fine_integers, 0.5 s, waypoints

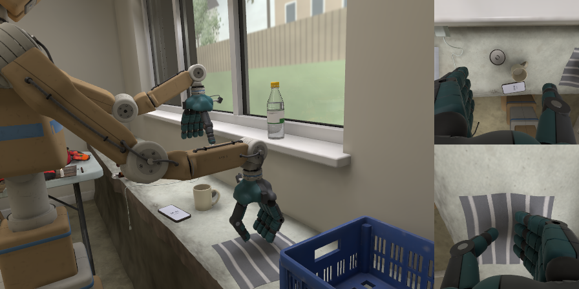R 606 -293 63, 0 0 -100, 99 -16 0, 34, tips 0 -32 181, 43 28 184, 14 28 184, -14 28 184, -43 28 184. L 659 155 304, -1 0 -100, 0 -100 0, 156, tips 0 97 180, 43 -93 183, 14 -93 183, -14 -93 183, -43 -93 183. Camera 101 -1009 547, 47 86 -22, 87 -49 -6
60649,-29264,6304,23954,20318,-24,3428,0,-3212,18115,4273,2796,18357,1424,2796,18357,-1425,2796,18357,-4273,2796,18357,65878,15542,30428,-31382,-19,86,15640,0,9662,18023,4273,-9339,18343,1424,-9339,18343,-1424,-9339,18343,-4273,-9339,18343

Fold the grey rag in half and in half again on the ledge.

62271,-23910,9659,24281,19931,-47,3419,0,-3195,18037,4273,2797,18333,1424,2797,18333,-1424,2797,18333,-4273,2797,18333,65945,15626,30397,-31404,-20,38,15640,0,9663,18022,4273,-9339,18343,1424,-9339,18343,-1425,-9339,18343,-4273,-9339,18343
